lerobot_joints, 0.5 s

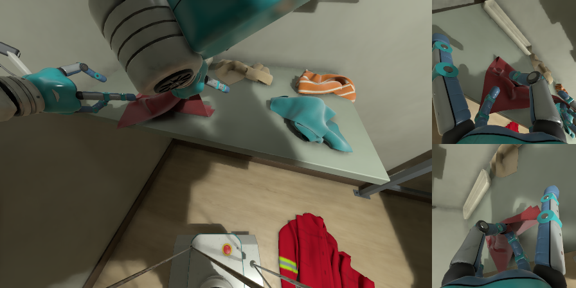R joints 82 6 -98 91 25 -88 -48, 473 57 882, 81 0 -59, -57 25 -78, 0, tips 0 -4 119, 83 0 119, 0 7 121, -81 0 120. L joints -6 1 9 117 33 -53 147, 475 278 859, 86 -28 -42, 40 -15 91, 28, tips 0 21 123, 96 0 109, 0 -20 123, -97 0 108. Torso joints 468. Base. Head 0 52. Camera 151 0 1054, 61 0 -79, 0 -100 0
{"right_j1.pos": 82.0, "right_j2.pos": 5.9, "right_j3.pos": -98.3, "right_j4.pos": 90.9, "right_j5.pos": 25.0, "right_j6.pos": -87.6, "right_j7.pos": -48.4, "right_grip.pos": 0, "right_thumb_x.pos": 0.0, "right_thumb_y.pos": -3.7, "right_thumb_z.pos": 118.9, "right_index_x.pos": 82.9, "right_index_y.pos": 0.0, "right_index_z.pos": 118.9, "right_middle_x.pos": 0.0, "right_middle_y.pos": 6.6, "right_middle_z.pos": 121.1, "right_ring_x.pos": -81.1, "right_ring_y.pos": 0.0, "right_ring_z.pos": 119.9, "left_j1.pos": -5.7, "left_j2.pos": 0.8, "left_j3.pos": 8.5, "left_j4.pos": 117.4, "left_j5.pos": 33.2, "left_j6.pos": -53.4, "left_j7.pos": 146.8, "left_grip.pos": 22, "left_thumb_x.pos": 0.0, "left_thumb_y.pos": 21.1, "left_thumb_z.pos": 123.5, "left_index_x.pos": 95.6, "left_index_y.pos": 0.0, "left_index_z.pos": 108.8, "left_middle_x.pos": 0.0, "left_middle_y.pos": -20.3, "left_middle_z.pos": 123.4, "left_ring_x.pos": -96.6, "left_ring_y.pos": 0.0, "left_ring_z.pos": 108.2, "t1.pos": 468.0, "forward.pos": 0.0, "left.pos": 0.0, "turn_left.pos": 0.0, "pan.pos": 0.0, "tilt.pos": 52.0}

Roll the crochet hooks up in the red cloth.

{"right_j1.pos": 82.0, "right_j2.pos": 5.8, "right_j3.pos": -98.3, "right_j4.pos": 90.9, "right_j5.pos": 25.0, "right_j6.pos": -87.5, "right_j7.pos": -48.4, "right_grip.pos": 0, "right_thumb_x.pos": 0.0, "right_thumb_y.pos": 15.1, "right_thumb_z.pos": 102.8, "right_index_x.pos": 84.8, "right_index_y.pos": 0.0, "right_index_z.pos": 117.2, "right_middle_x.pos": 0.0, "right_middle_y.pos": -25.3, "right_middle_z.pos": 90.7, "right_ring_x.pos": -84.5, "right_ring_y.pos": 0.0, "right_ring_z.pos": 117.1, "left_j1.pos": -18.0, "left_j2.pos": 1.3, "left_j3.pos": 4.0, "left_j4.pos": 115.0, "left_j5.pos": 46.8, "left_j6.pos": -34.7, "left_j7.pos": 134.5, "left_grip.pos": 40, "left_thumb_x.pos": 0.0, "left_thumb_y.pos": 35.3, "left_thumb_z.pos": 123.6, "left_index_x.pos": 95.9, "left_index_y.pos": 0.0, "left_index_z.pos": 108.6, "left_middle_x.pos": 0.0, "left_middle_y.pos": -35.9, "left_middle_z.pos": 123.4, "left_ring_x.pos": -96.6, "left_ring_y.pos": 0.0, "left_ring_z.pos": 108.4, "t1.pos": 468.0, "forward.pos": -0.2, "left.pos": 0.0, "turn_left.pos": 0.0, "pan.pos": -0.1, "tilt.pos": 52.0}
